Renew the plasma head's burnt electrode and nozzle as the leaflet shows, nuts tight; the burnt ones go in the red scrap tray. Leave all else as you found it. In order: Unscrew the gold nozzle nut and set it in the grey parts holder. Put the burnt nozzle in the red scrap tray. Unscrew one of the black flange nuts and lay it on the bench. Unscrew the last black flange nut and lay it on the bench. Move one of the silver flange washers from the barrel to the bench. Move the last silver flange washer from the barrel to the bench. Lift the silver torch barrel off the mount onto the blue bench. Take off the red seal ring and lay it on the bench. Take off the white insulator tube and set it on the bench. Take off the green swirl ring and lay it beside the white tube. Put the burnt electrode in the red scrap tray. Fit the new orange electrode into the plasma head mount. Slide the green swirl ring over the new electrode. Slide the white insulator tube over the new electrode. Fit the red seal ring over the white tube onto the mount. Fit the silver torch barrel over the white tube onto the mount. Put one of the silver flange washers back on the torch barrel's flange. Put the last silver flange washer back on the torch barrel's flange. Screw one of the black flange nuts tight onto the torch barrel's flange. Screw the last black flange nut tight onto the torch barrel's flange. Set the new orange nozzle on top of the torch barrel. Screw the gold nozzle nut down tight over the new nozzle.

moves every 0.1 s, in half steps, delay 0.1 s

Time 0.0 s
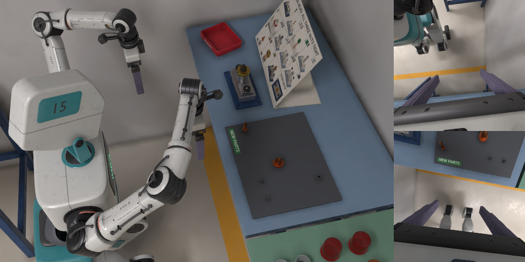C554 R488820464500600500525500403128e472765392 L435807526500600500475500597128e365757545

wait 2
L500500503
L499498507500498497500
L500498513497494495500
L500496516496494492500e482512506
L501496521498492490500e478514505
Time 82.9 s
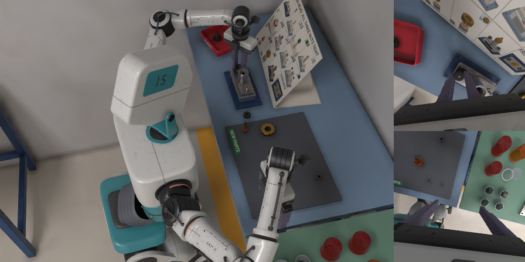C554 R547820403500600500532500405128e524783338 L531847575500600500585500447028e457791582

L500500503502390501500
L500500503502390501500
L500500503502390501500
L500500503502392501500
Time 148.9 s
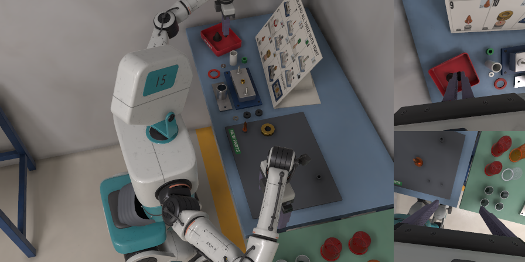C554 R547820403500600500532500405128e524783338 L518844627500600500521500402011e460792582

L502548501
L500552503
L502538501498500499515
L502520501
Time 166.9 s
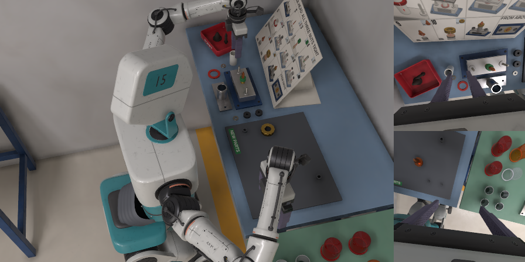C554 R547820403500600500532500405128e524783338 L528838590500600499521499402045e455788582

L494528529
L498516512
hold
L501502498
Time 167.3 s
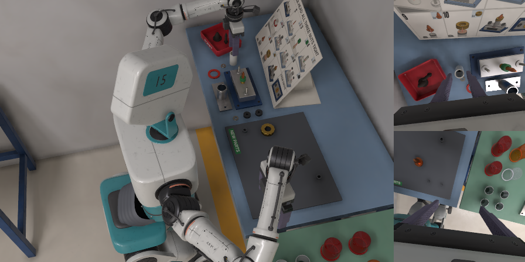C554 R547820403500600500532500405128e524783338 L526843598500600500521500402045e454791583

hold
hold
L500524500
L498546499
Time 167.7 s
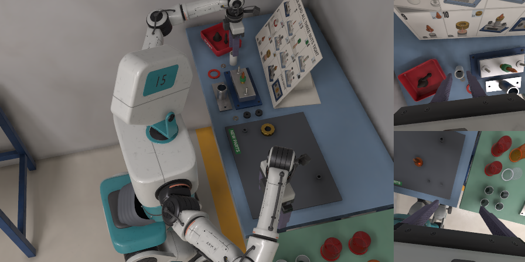C554 R547820403500600500532500405128e524783338 L526844598500600500521500402045e454791583

L500548500
L500534500
L500518500
hold
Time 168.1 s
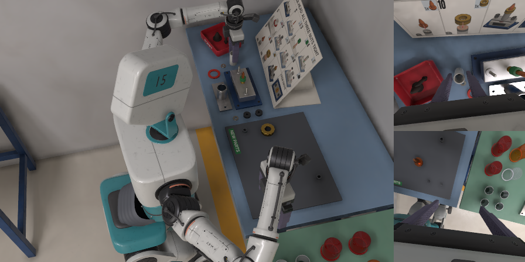C554 R547820403500600500532500405128e524783338 L526853597500600500521500402045e453794584

hold
L500500500500500500479
hold
L500500500
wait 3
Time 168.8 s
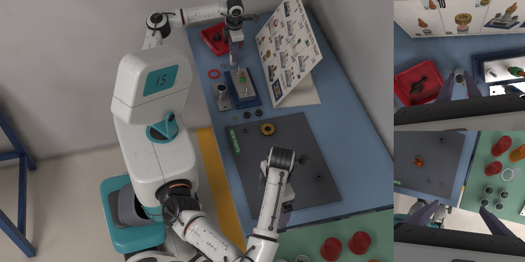C554 R547820403500600500532500405128e524783338 L526854598500600500521500402032e453794584

L500496500
L500484500
L501464498500500497500
L503438487501500496500
L503420474502500491500
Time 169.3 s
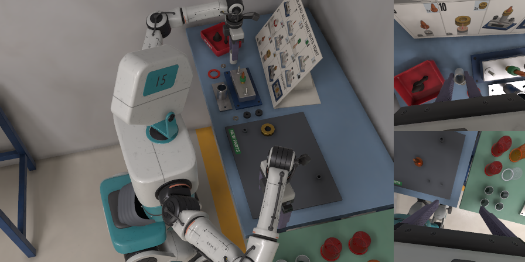C554 R547820403500600500532500405128e524783338 L526850597501600500521500402032e453793584

L507414457503500490500
L507420444502500488500e492470494
L510432428500500490500
L509444420500500490500
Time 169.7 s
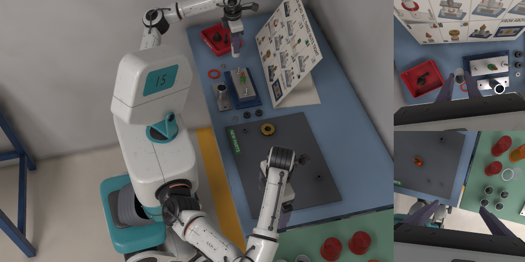C554 R547820403500600500532500405128e524783338 L528832589508600502521500402032e451788583

L511456414502500488500
L512466409502500488500
L511494414500502490500
L510522425500502490500
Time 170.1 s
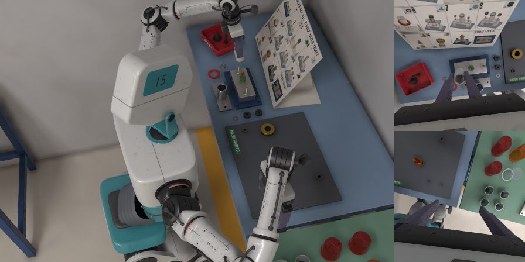C554 R547820403500600500532500405128e524783338 L530823573516599504521501402032e451784581

L507544457e492508504
L501552486
L500546500
L499532502
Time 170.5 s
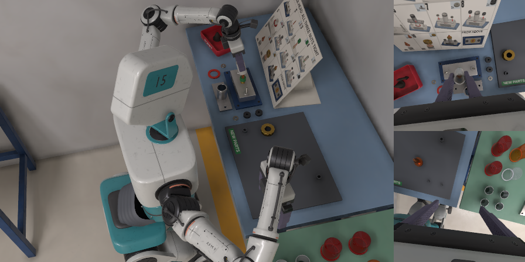C554 R547820403500600500532500405128e524783338 L532830559521598505521500402032e450785582

L500516500
hold
hold
hold
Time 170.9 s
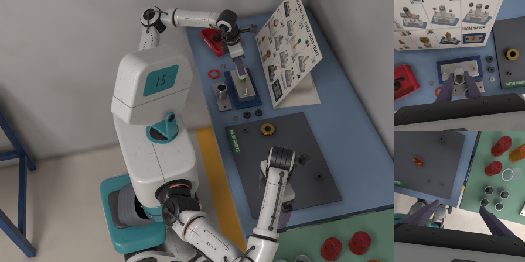C554 R547820403500600500532500405128e524783338 L532834560521598504520500402032e449787583

L500502500
L500506500
L500510500
L502510501
L504506501
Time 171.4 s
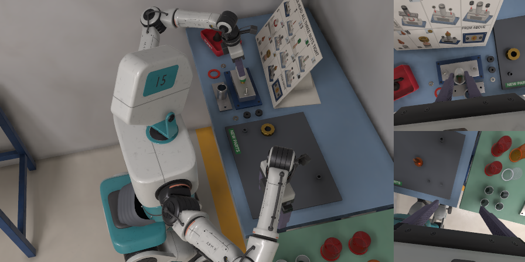C554 R547820403500600500532500405128e524783338 L532835560521598504520500402032e449788583

L506502502
L506500502499500507500
L507500501497500516500
L507500501496500520500
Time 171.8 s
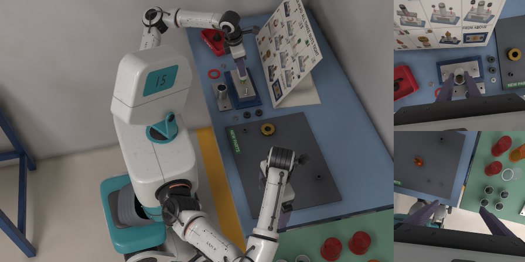C554 R547820403500600500532500405128e524783338 L533836560517598503521500402032e451787583

L506500499498500519500
L504500501496500517500
L503502500497500513500
L502502501498500509500
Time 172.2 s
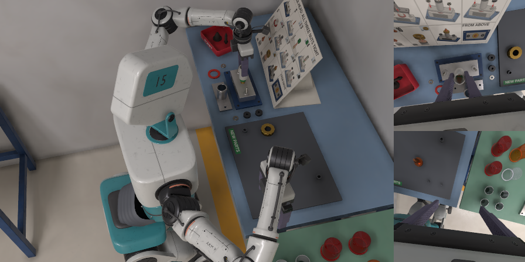C554 R547820403500600500532500405128e524783338 L534836560503600500521499402032e460785580

L500502500
L500504500
L500506500
L500506500
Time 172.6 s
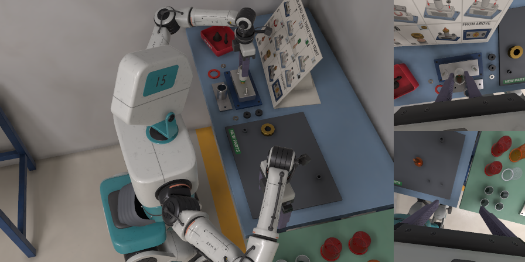C554 R547820403500600500532500405128e524783338 L534837560501600500521500402032e462784579

L500508500
L500510500
L500512500
L499512502
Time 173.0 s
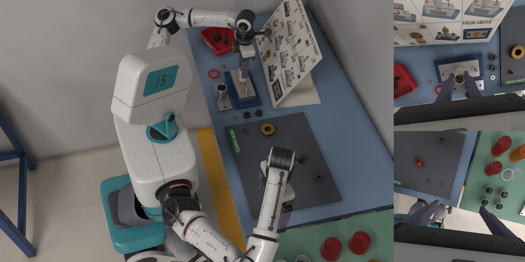C554 R547820403500600500532500405128e524783338 L534839560501600500521500402032e462785579

L499510502
L500510500
L500510500
L500512500
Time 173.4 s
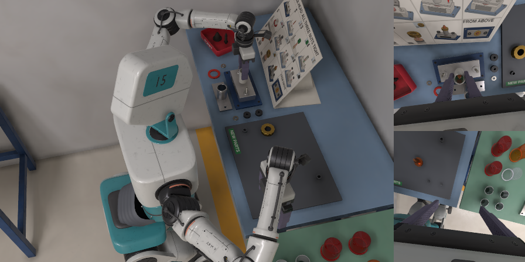C554 R547820403500600500532500405128e524783338 L534841560501600500521500402032e462786580

L500510500500500500513
hold
hold
hold
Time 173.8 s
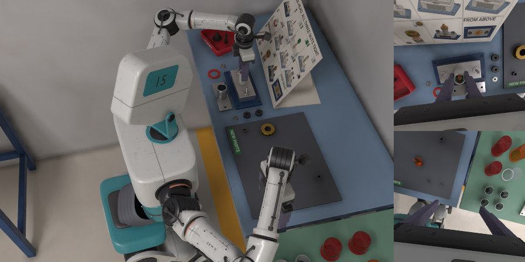C554 R547820403500600500532500405128e524783338 L534843560501600500521500402040e462787580

L500500500
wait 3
L500488500
L500474500
L500460500e504478493
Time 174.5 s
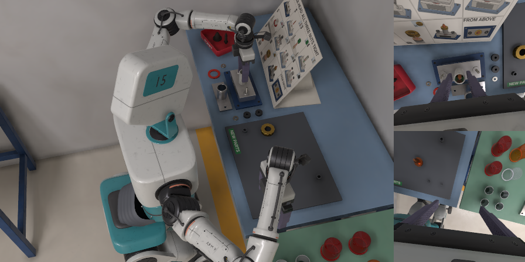C554 R547820403500600500532500405128e524783338 L534843560500600500521500402045e462787580

L495454503500500500521
L471456520
L446468541
L431494552
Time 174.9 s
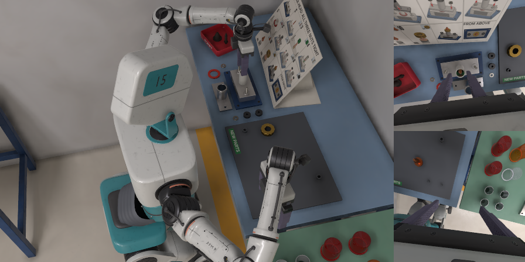C554 R547820403500600500532500405128e524783338 L531833562501600500521500402046e460783579

L427520554
L430546551500500503500
L438562547
L446572541
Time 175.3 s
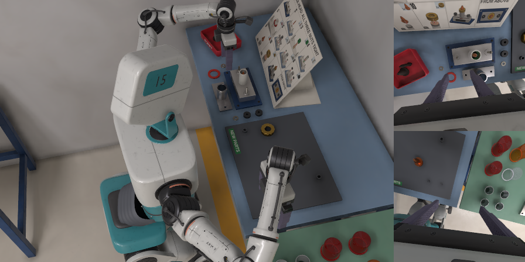C554 R547820403500600500532500405128e524783338 L516837573501600500521500402066e444791584

L452574536
L467568525
L481556513
L493536505
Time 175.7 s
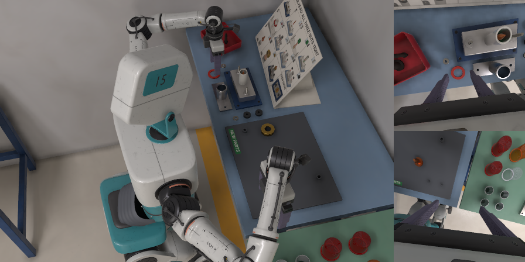C554 R547820403500600500532500405128e524783338 L506852581500600500521500402066e432800586

L497518500
L500506500
hold
hold
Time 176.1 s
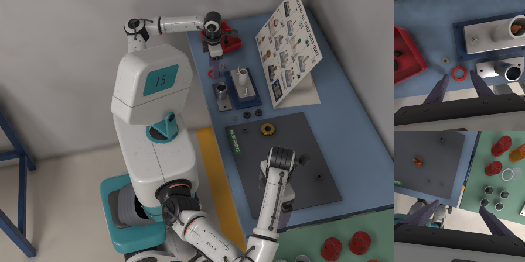C554 R547820403500600500532500405128e524783338 L505858582500600500521500402066e431802586

L500514500
L500528500500500500480
L500522500
hold
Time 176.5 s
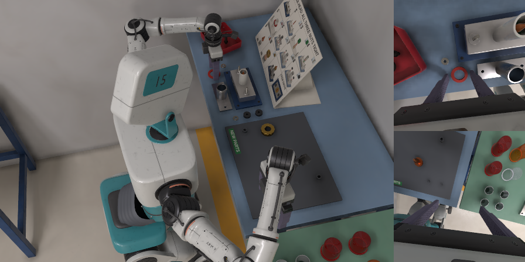C554 R547820403500600500532500405128e524783338 L505860582500600500521500402066e431803586

hold
hold
hold
L500498500
L500482500
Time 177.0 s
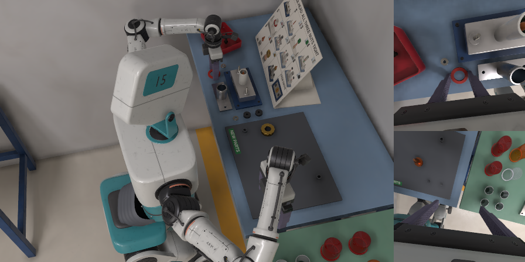C554 R547820403500600500532500405128e524783338 L505861582500600500521500402053e430803586

L501462498
L513438490501500496500e511480499
L528420479502500491500e520470498
L544416469503500490500e531462497
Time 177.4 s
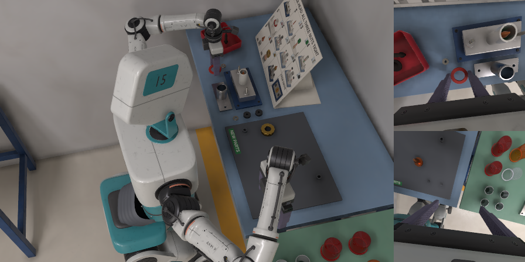C554 R547820403500600500532500405128e524783338 L507851580503600500521500402053e431801586

L553422461503500490500
L557428456502500488500
L561434454502500488500
L567450449502500488500
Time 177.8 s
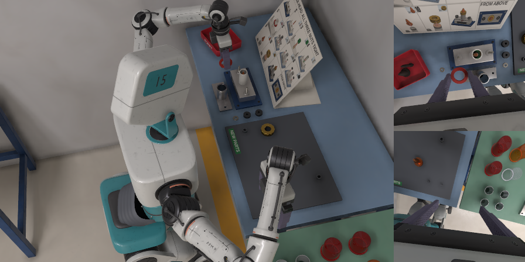C554 R547820403500600500532500405128e524783338 L518834572511599503521500402053e440792585

L570470446502500488500
L558502454500500490500
L541524469500500490500
L520528485e506502499
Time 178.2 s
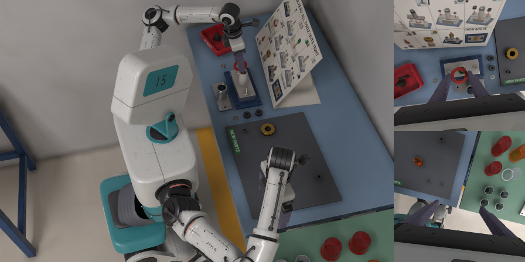C554 R547820403500600500532500405128e524783338 L531829562517598504521500402053e451786582

L505520497e497500500
L500510500
hold
L500500500
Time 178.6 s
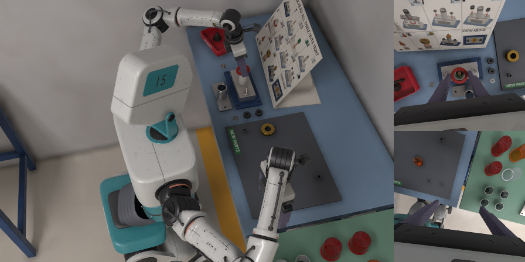C554 R547820403500600500532500405128e524783338 L534834560520598504521500402053e452786582

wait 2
L500504500
L500510500
L500512500
L502510501
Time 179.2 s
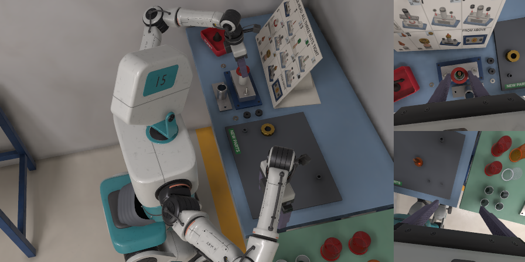C554 R547820403500600500532500405128e524783338 L534835560520598504521500402053e452786582

L503506503
L504502501499500504500
L503502500497500516500
L500504500495500525500
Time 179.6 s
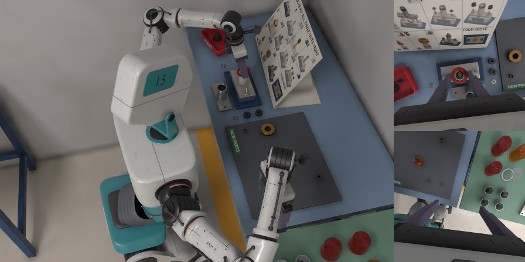C554 R547820403500600500532500405128e524783338 L534836560518598504521500402053e453787582

L500504500495500525500
L498506499496500520500
L498508499
L500510500
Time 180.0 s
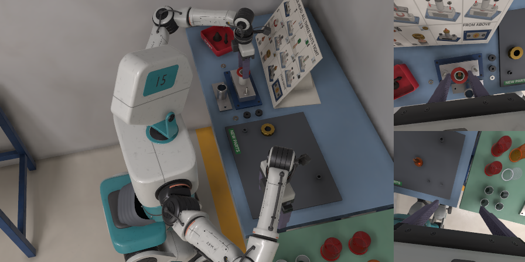C554 R547820403500600500532500405128e524783338 L534837560501600500521500402053e462784579

L500512500
L500512500
L500512500
L500510500
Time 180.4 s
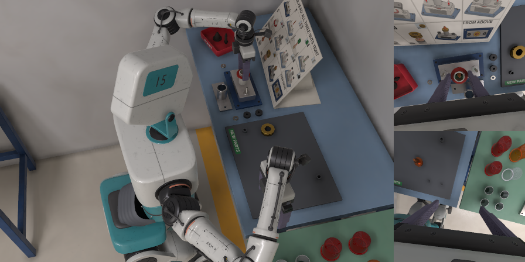C554 R547820403500600500532500405128e524783338 L534840560500600500521500402053e462785579

L500510500
L500512500
L500512500
L499512502
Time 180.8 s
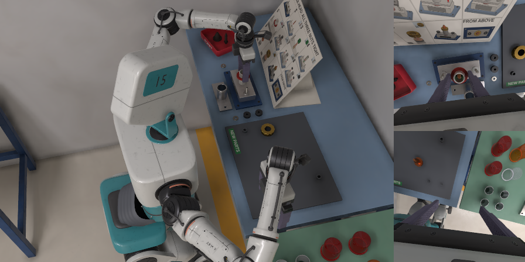C554 R547820403500600500532500405128e524783338 L534842560501600500521500402053e462786580

L499510502
L500510500
L501510498
L500512500
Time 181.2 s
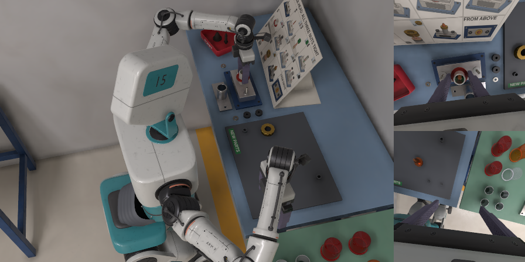C554 R547820403500600500532500405128e524783338 L534844560500600500521500402053e462787580

L500512500
L500512500
L500512500
L500512500
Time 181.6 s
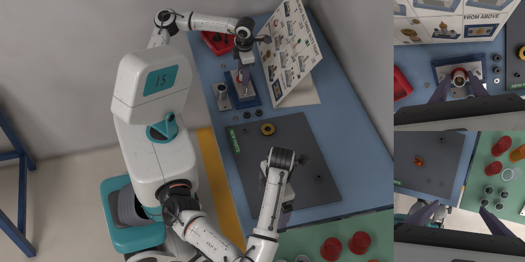C554 R547820403500600500532500405128e524783338 L534847560501600500521500402053e462788580

L500510500
L500510500
L500510500
L500512500500500500513
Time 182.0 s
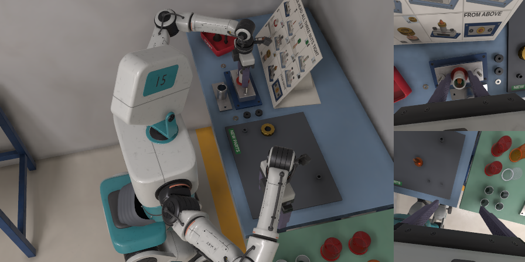C554 R547820403500600500532500405128e524783338 L534850560500600500521500402053e462789581

hold
hold
L500500500
hold
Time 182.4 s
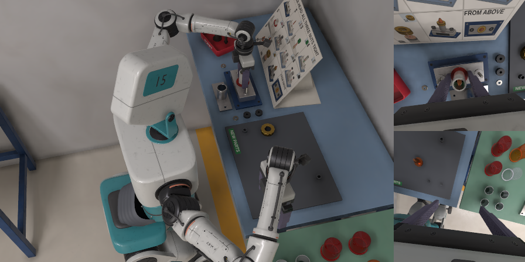C554 R547820403500600500532500405128e524783338 L534851560500600500521500402053e462790581

hold
hold
hold
L500476500
L500448500e502474491
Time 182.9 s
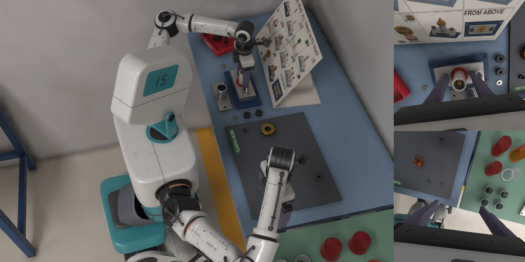C554 R547820403500600500532500405128e524783338 L534851560500600500521500402066e462790581

L500424500
L494416498500500500488
L475432487
L451456475
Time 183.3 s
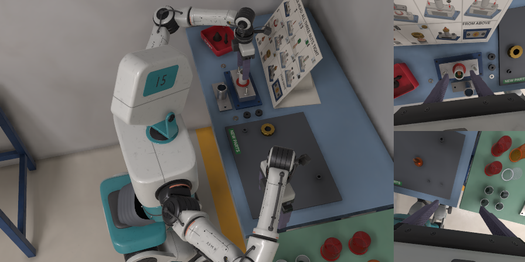C554 R547820403500600500532500405128e524783338 L533835560501600500521500402066e462784579

L436484468500500503500
L430506466
L437528469
L449544474
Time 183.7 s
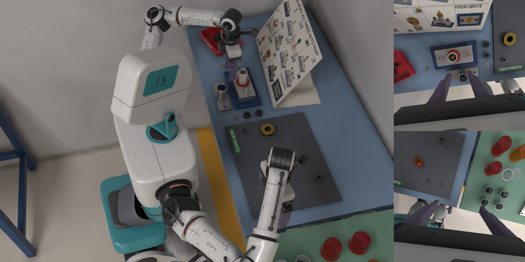C554 R547820403500600500532500405128e524783338 L519833553500600501521500402054e454784581

L464550481e471516510
L478544489
L489528494
L497516497
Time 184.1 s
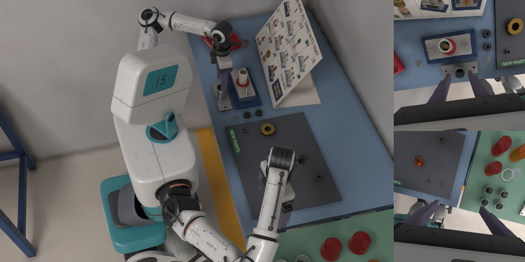C554 R547820403500600500532500405128e524783338 L512842549500600500521500402054e447788583

L500506500
L500502500
hold
hold
L500528500
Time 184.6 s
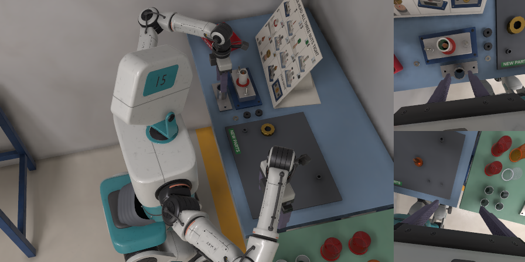C554 R547820403500600500532500405128e524783338 L512843549500600500521500402054e447789584

L499554502
L499554502
L500540500
L501522498
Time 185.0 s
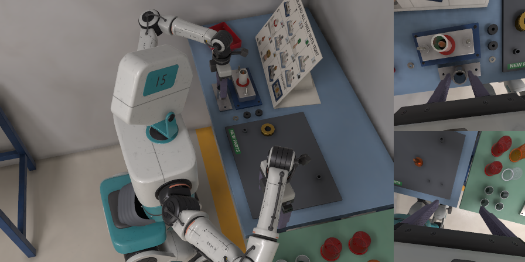C554 R547820403500600500532500405128e524783338 L512853549499600500521500402054e446792584

hold
L500500500
L500500500500500500460
L500500500500500500460
L500500500500500500460
hold
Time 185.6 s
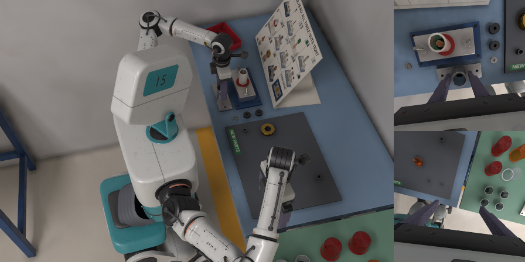C554 R547820403500600500532500405128e524783338 L512855549500600500521500402054e446793585

L500500500500500500460
L500500500500500500490
L500496500500500500490
L500482500500500500490
L502462501501500498500
